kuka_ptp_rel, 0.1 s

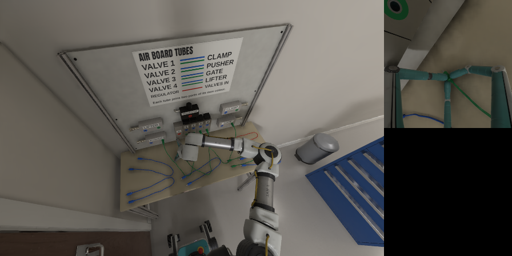R joints 107 42 -93 107 -113 71 58, 671 -73 -3, 54 11 -84, -82 -16 -55, 8, tips 0 -8 165, 11 4 167, -11 5 167. Torso joints 206. Base. Head -16 53. Camera 216 -28 867, 57 -17 -80, -28 -96 0

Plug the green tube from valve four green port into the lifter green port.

PTP_REL {A1 0.08, A2 1.05, A3 0.50, A4 -0.26, A5 1.80, A6 -1.44, A7 -4.58}
GRIP(0.0)
SET_index({index_x -1.0, index_y -0.1, index_z 0.0})
